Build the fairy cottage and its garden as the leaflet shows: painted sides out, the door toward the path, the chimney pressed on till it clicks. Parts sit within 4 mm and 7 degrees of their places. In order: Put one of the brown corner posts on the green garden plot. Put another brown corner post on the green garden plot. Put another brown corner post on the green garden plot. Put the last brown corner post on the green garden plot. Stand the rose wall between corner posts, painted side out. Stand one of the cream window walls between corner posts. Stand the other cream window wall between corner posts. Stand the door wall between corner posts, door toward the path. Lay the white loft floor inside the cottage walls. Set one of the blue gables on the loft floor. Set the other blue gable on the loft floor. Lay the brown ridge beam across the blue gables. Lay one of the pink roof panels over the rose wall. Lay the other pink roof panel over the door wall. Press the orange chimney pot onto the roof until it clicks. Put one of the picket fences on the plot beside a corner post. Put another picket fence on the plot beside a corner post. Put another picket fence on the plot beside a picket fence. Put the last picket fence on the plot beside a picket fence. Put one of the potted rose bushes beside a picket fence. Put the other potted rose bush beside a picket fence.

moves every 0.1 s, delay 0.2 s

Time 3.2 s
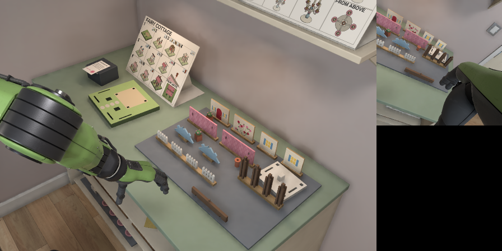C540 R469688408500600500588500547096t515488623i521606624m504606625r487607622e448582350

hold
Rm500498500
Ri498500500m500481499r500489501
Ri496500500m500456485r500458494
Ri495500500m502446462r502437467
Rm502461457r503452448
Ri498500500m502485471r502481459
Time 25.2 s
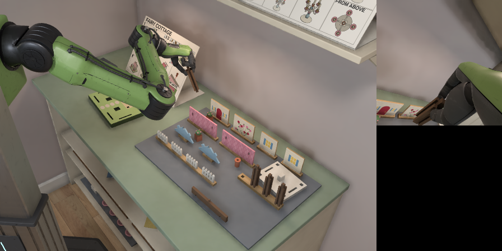C540 R499679547535594498592466520004t515534624i515561625m507545563r490543556e476661472

R495547505499500508500t501513496i501487496
R499545499498501507500t502515495i502485495
R499538497498501505500t502517494i503483494
R498527497499500503500t502519493i503482493
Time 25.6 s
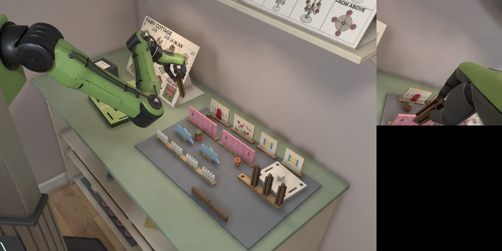C540 R491695554520598502595480524005t515533624i516561625m507545563r490544556e467672475

R498518497499500502500t501513496i501487496
R499509499t501507498i501492498
R499503500
R499500500500500500500
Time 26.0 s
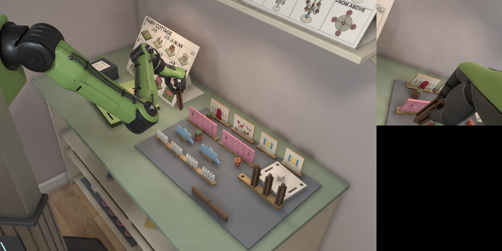C540 R491707553514599500596486523004t515534624i515561625m507545563r490544556e464676473

Ri501491497
R500500500
hold
B501500504
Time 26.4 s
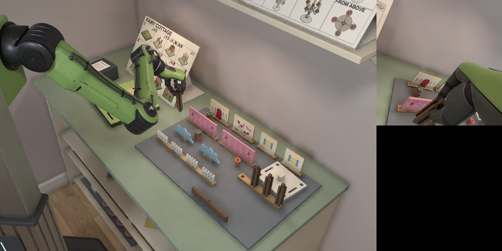C540 R491708552514599500596487523005t515533624i516562625m507545563r490544556e463676473

B503500517
B507500535
R499500503 B510500551
R498500504 B512501562
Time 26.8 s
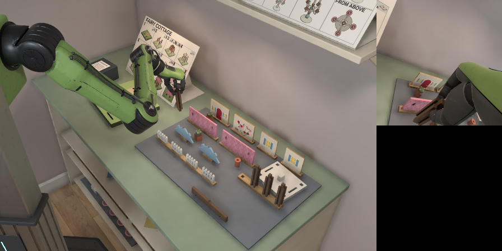C540 R489708555514599500596487525005t515533624i515561625m507545563r490544556e463676475

B513501567
B513501565
B512501558
B509500546
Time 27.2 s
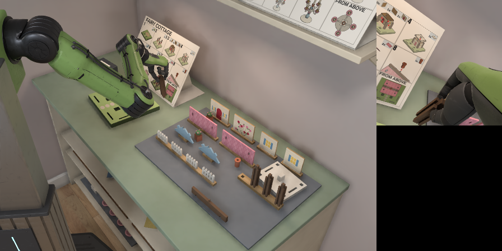C540 R469708581513599502590487541005t515533624i515561625m507545563r490544556e457676497

B506500529
B502500512
R501500497
hold
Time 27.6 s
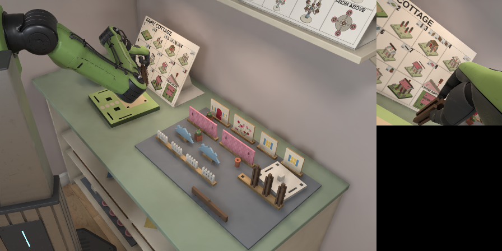C540 R450708599513599504584487553005t515533624i515561625m507545563r490544556e450676514

hold
hold
R499500501
R500497500
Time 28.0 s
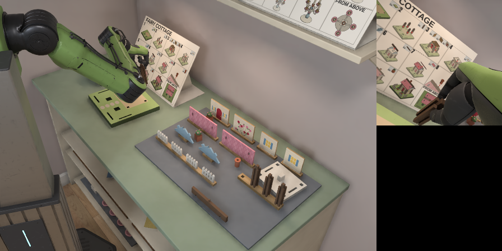C540 R450708598513599504584487553005t515533624i515561625m507545563r490544556e450676514

R500490499e500491500
R500483500e500483500
R500480500e500479499
R500484500e500483499
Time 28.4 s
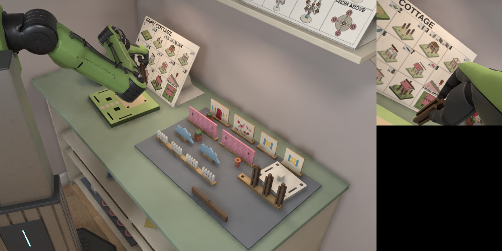C540 R450707598513599504584487553005t515533624i515561625m507545563r490544556e450675514

R500492499e500491499
hold
hold
hold
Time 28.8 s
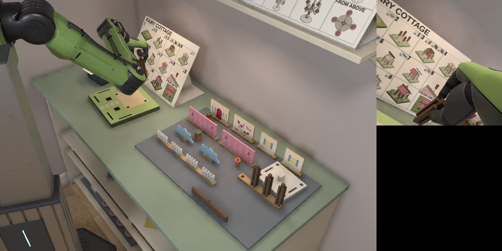C540 R450700598513599504584487553005t515533624i515561625m507545563r490544556e450668514

hold
R500506501500500501500
R500514502499500502500
R501520501498500502500
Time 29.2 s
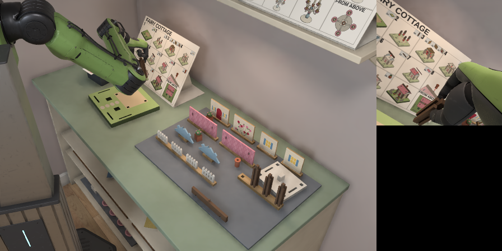C540 R450700598513599504584487553005t515533624i515561625m507545563r490544556e450668514

R501522501499499502500
R501523501499499503500
R500524500499500503500
R500523499499500503500
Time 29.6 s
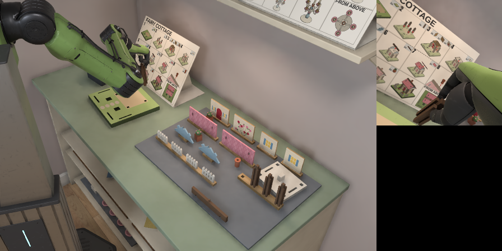C540 R451709599510600502584491554005t515533624i515561625m507545563r490544556e448670513

R501523499499499502500
R501522499499499502500
R501521500499500502500
R501517500500500502500
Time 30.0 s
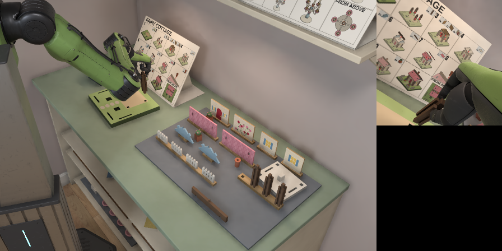C540 R451719599506600500584495555005t515533624i515561625m507545563r490544556e446672512

R501514500t499508498
R501508499
R500503500500500500500
R500500500
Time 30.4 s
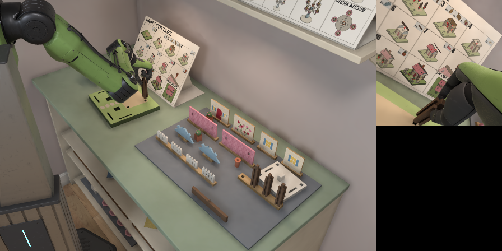C540 R451726598503600500584497555006t515532624i515561625m507545563r490544556e444674511

Rt501509498i501492498
hold
hold
hold
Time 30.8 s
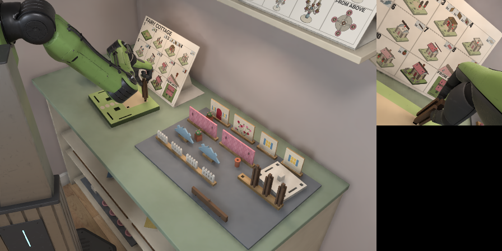C540 R451727598503600500584498555005t514533624i515561625m507545563r490544556e444674511

hold
R500499500500501500500
R500499500500502501500
R500500500500502501500
R500500500500502501500
hold
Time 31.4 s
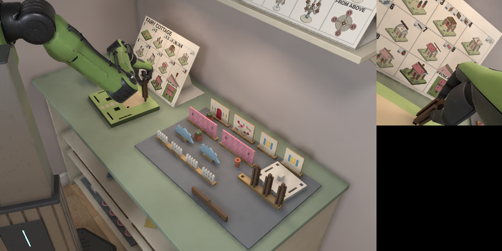C540 R452726598503600500584498554005t514533624i515562625m507545563r490544556e444674512

R501501500500502500500
hold
R500503500500501501500t502508497
R500505500
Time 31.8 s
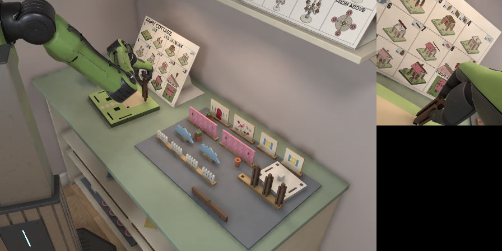C540 R452727599502600500586498551005t514533624i515562625m507545563r490544556e443674512

R500505500
R500505500
R500504499t501509498i501490497
R500500500t501511497i502487496
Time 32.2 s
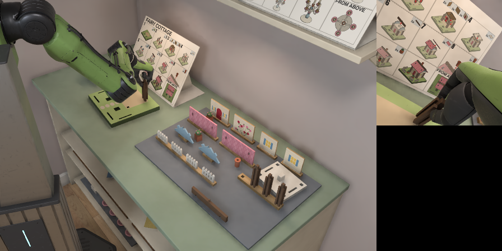C540 R452728599501600500586499551005t515533624i515562625m507545563r490544556e443675512

R500499500t501513496i502486495
hold
hold
Ri502487496
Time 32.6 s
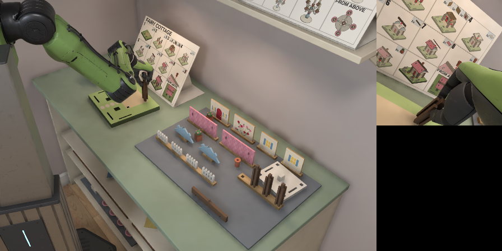C540 R452728599501600500586499551005t515533624i515561625m507545563r490544556e443675512

hold
Rt502510497i502490497
R500498500t501508498i501492497
R499495499
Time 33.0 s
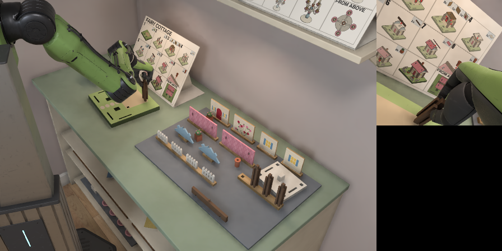C540 R452728599501600500586499551005t515533624i515561625m507545563r490544556e443675512

R499494499500500499500
R499494500
R499496500
hold
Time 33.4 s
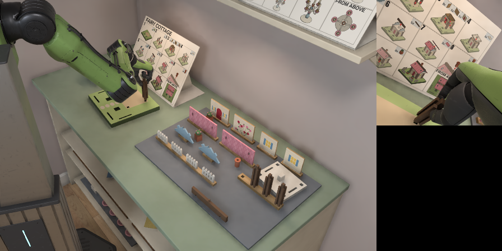C540 R452727598502600500586499551005t515533624i515561625m507545563r490544556e443674512

R500499500
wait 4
R500500500500499500500
R500500500500498500500
R500500499500498500500
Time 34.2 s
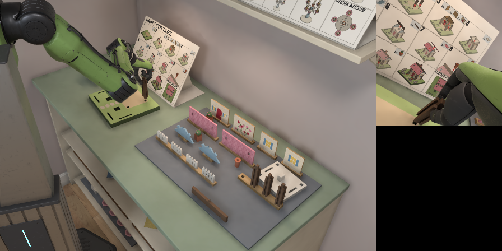C540 R452726598502600500586498551005t515533624i515561625m507545563r490544556e443674512

R499500499500498500500
R499500499500498500500
hold
R500502500500499500500
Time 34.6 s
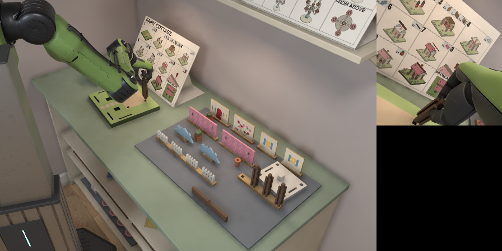C540 R452726598503600500585498553005t515533624i515561625m507545563r490544556e444674512

R500504500
R500505500
R500505500
R500505500500500501500
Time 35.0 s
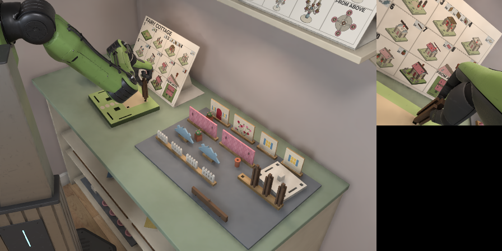C540 R451727598503600500584498554005t515533624i515561625m507545563r490544556e444674511

R500505500
R500504500
R500503500
R500502500
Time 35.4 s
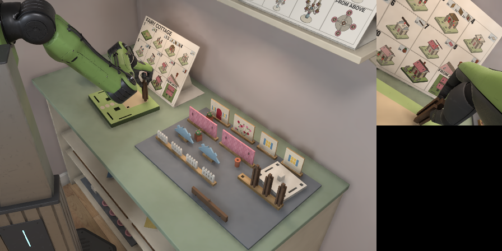C540 R452729598502600500584498554005t515533624i515561625m507545563r490544556e443675511

hold
R500500500
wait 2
R500501500
R501503500501500500500
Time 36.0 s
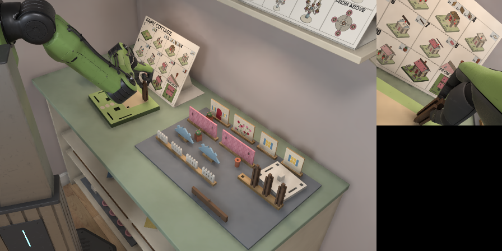C540 R452730598502600500584499554005t515533624i515561625m507545563r490544556e443675511

R501504500
R500504500500500500500
R500504500
R500503500500500500500
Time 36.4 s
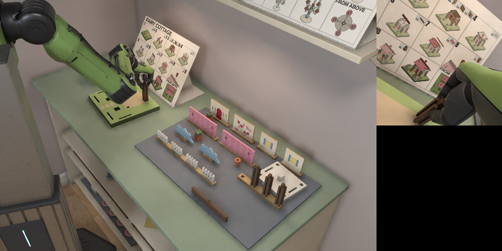C540 R452731598501600500584499554005t515533624i515561625m507545563r490544556e443675511

Rt500509498i501491498
Rt501511497i502489497
Rt501514496i502487496
Rt501516495i502485495
R500500500t501517495
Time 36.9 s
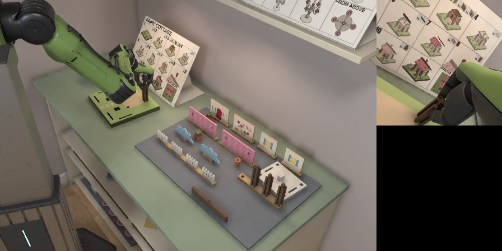C540 R452732598501600500584499555005t515533624i515561625m507545563r490544556e442675511

Rt501516495
hold
Ri503484494
R500500500
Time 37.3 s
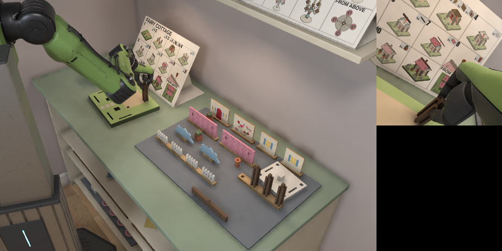C540 R452731599501600500584499554004t515534624i515561625m507545563r490544556e442675511

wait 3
Rt501513496i502487496
Rt500505499i500495499
Rt500499500i500501500
Rt500498500i500502500
Rt500497500i500503500
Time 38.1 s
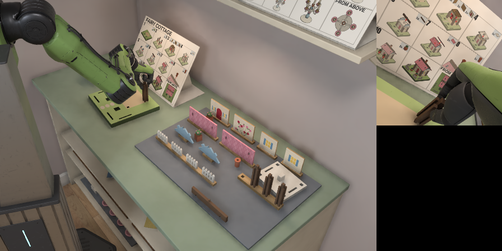C540 R452731599501600500584499554006t515533624i516562625m507545563r490544556e442675511

Rt500496500i500503500
Rt500492500i500507500m500500502r500498504
Ri499505500m500498507r500499505
Rm500499508r500499505
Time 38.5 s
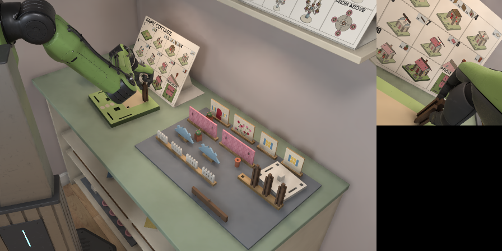C540 R452732599501600500584499554012t515529625i516566625m507545563r490544556e442675511

Ri500501500m500499507r500499505
R500499500m500500505r500499504
R500495500m500500502r500499504
R500489499500500499500m500501502r500499502
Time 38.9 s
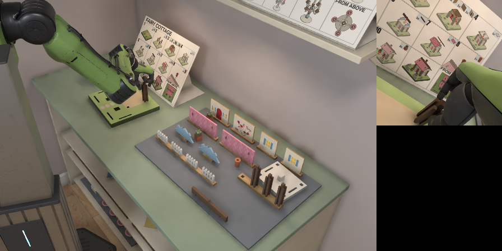C540 R452732599501600500584499554019t515523624i515571625m507543572r490541563e442675511

R500483499500500498500
R500478499501501497500t500497500i499503500
R499475500501501497500t500495500i499505500
R500473500501500497500i500504500
